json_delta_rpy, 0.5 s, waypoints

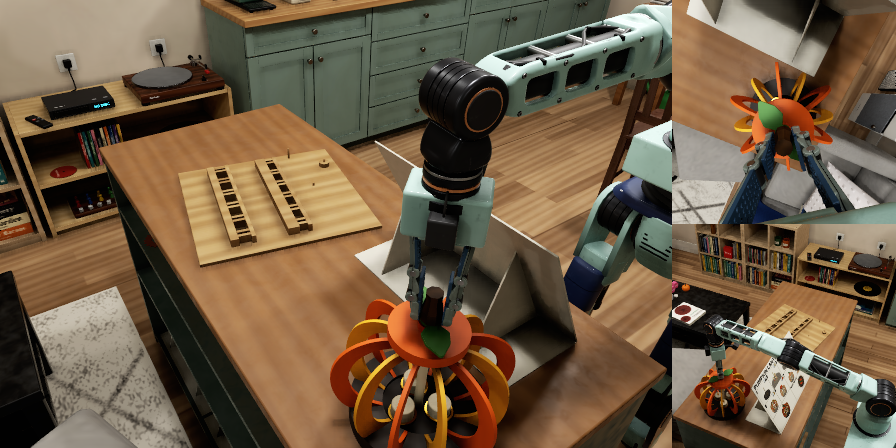R 723 19 237, 0 1 -100, -65 76 1, 28. Base. Camera 1098 365 716, -44 -68 -58, -84 54 0

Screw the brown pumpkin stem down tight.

{"arm": {"position": {"x": -0.5, "y": -0.1, "z": 0.1}, "rotation": {"roll": -0.1, "pitch": 0.6, "yaw": -0.7}, "grip": 0.00}, "base": {"forward": 0.0, "left": 0.5, "turn_left": 0.0}}
